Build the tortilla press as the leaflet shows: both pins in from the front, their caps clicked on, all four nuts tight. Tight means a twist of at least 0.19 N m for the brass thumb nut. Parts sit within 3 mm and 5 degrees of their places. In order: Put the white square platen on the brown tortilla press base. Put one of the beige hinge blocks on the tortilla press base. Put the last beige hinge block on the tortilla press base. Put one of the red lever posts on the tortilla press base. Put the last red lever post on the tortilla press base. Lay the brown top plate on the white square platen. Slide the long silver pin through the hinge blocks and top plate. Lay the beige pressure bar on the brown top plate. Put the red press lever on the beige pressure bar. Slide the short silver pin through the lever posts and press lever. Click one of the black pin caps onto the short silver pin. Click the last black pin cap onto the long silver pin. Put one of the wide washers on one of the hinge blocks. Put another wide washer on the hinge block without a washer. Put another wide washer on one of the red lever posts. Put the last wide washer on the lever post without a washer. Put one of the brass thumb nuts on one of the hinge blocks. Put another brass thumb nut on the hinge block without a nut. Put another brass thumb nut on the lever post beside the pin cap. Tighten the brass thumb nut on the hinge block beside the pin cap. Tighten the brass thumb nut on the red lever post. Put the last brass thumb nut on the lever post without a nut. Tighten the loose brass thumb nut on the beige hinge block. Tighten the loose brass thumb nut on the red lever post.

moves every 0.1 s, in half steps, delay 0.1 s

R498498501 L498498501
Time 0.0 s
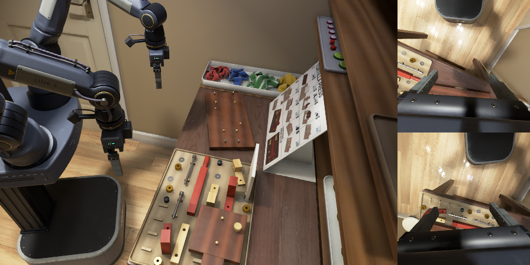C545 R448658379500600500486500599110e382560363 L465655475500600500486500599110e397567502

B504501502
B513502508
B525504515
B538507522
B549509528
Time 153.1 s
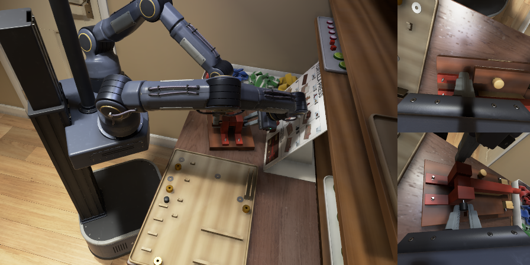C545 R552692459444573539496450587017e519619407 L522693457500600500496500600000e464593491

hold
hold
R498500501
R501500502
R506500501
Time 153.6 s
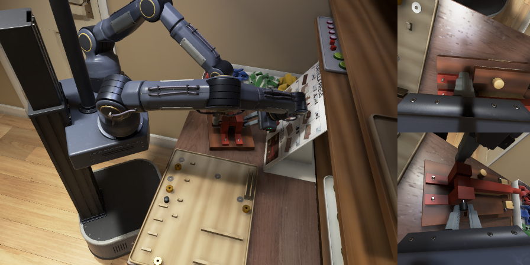C545 R552692459444573539496450587017e519619406 L522693457500600500496500600000e464593491

R510500501
R507500500
R503498501
hold
hold
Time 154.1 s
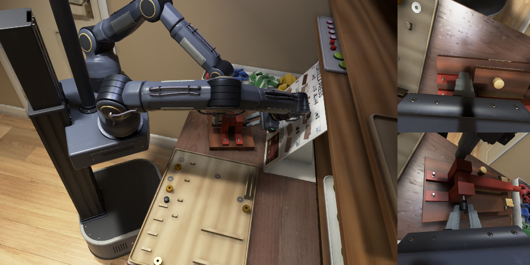C545 R554692459444573539496450587017e519621408 L522693457500600500496500600000e464593491

R498498501
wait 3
L498498501
R496500501 L499498503
L501498502
R494500502
R493500500 L498500501
R488498500
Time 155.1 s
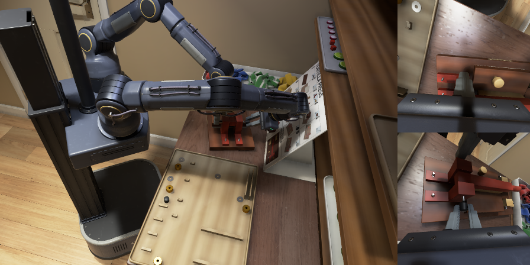C545 R554693459444573539496450587017e519621408 L522693457500600500496500600000e464593491

R486498500
R487498502 L498498501
R485498503
R498498501500500500500 L498498501500500500500
hold
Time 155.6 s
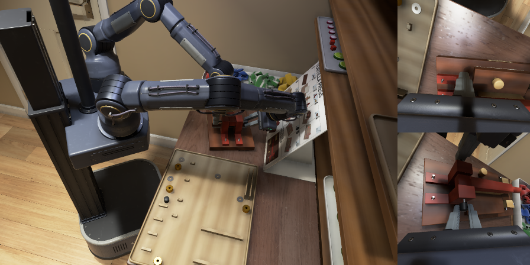C545 R552693459445573540496450587017e519619406 L521693457499600500496500600000e464593491

hold
R497498502
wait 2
R497500502
R497502502
R497500499
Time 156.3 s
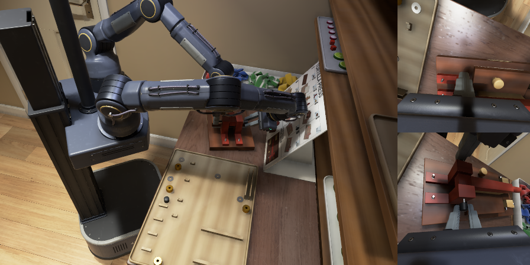C545 R552693459444573540496450587017e519619407 L522693457499600500496500600000e464593491

hold
R498496497
R497494499
R497492502
R497494507
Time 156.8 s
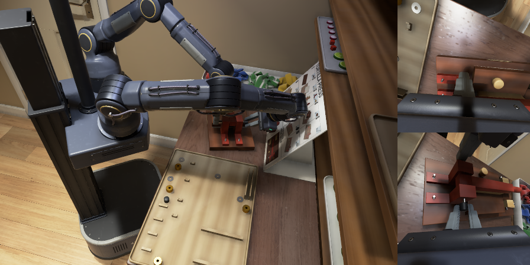C545 R552693459444573540496450587017e519619406 L522693457499600500496500600000e464593491

hold
R499500506
R498502504
R497504502
R496502498
